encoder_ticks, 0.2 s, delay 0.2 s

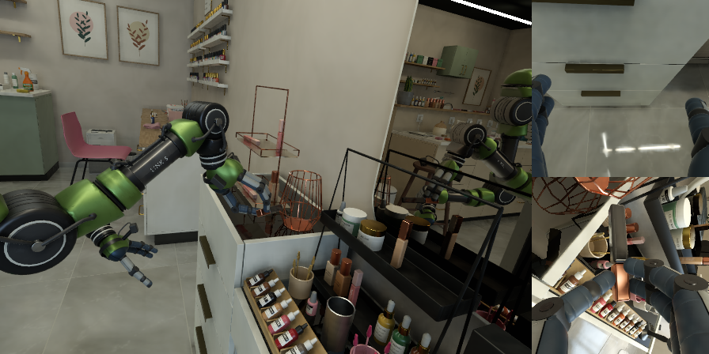R joints -25 43 81 -4 -109 54, 746 -7 957, 74 -29 -61, 48 -42 77, 9, tips 0 -13 144, 12 12 146, -12 13 147. L joints 19 -17 105 58 -73 37, 502 227 674, 76 -5 -65, -8 -100 -2, 126, tips 0 75 145, 12 -74 147, -12 -74 147. Torso joints 495. Camera 503 -580 1231, 38 88 -30, 93 -36 11
1764,2537,2973,2004,805,2658,9,0,-13,144,12,12,146,-12,13,147,2261,1860,3245,2711,1220,2466,126,0,75,145,12,-74,147,-12,-74,147,495

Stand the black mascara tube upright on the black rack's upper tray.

1839,2510,2986,1775,853,2155,0,0,-3,140,12,5,143,-12,1,142,2261,1860,3245,2711,1220,2466,126,0,75,145,12,-74,147,-12,-74,147,495
